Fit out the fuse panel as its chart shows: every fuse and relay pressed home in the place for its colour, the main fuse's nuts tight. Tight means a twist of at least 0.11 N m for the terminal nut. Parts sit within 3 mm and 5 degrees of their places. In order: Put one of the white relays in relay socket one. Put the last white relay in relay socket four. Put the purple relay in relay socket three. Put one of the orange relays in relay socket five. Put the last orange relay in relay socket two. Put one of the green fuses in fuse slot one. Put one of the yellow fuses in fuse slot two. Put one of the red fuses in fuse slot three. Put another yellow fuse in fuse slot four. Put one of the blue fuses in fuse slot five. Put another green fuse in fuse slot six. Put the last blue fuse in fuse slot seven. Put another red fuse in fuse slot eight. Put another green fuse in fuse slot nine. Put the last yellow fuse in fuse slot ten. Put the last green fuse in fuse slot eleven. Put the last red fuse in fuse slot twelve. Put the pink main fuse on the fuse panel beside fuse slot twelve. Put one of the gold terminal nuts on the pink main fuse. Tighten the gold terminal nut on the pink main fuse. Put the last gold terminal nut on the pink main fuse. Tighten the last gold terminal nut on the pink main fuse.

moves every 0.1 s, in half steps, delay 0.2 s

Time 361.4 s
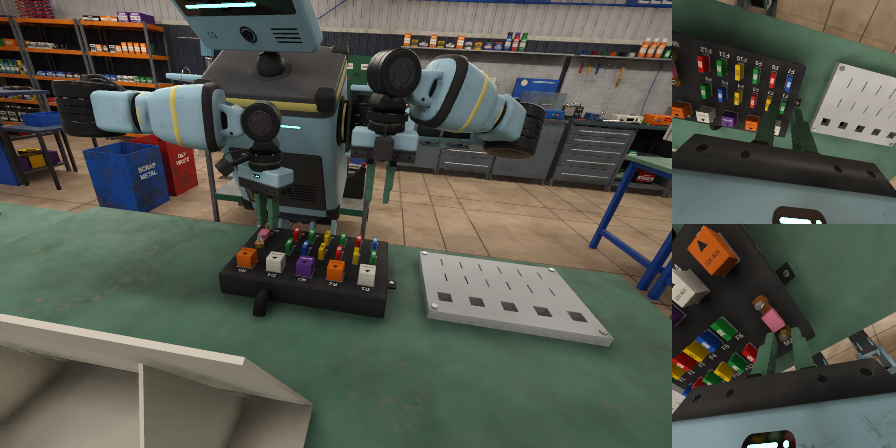C526 R468572395500600500411500546021e391516394 L524549381500600500598500483021e594516405

R500500500500392500500
R500500500500392500500
R500500500500392500500
R500500500500392500500e502498500
R500500500500390500500
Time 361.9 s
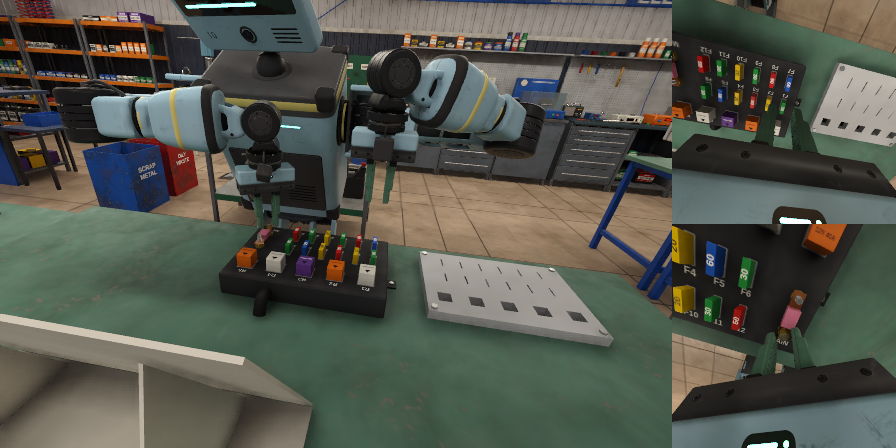C526 R468571394500600500413500450021e391518393 L524549381500600500598500483021e594516405

R500500500500390500500
R500500500500392500500
R500500500500392500500
R500500500500394500500
R500500500500392500500
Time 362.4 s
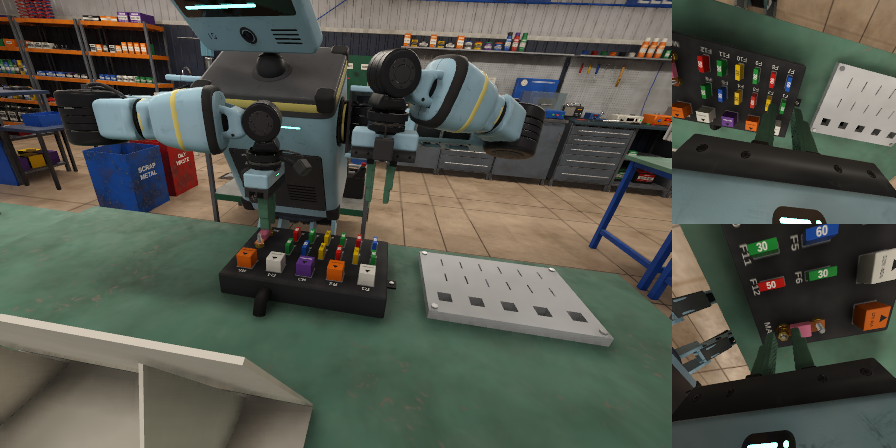C526 R468571394500600500496500400021e391519393 L524549381500600500598500483021e594517405

R500500500500392500500
R500500500500392500500
R500500500500392500500e500498500
R500500500500392500500
R500498500500392500500
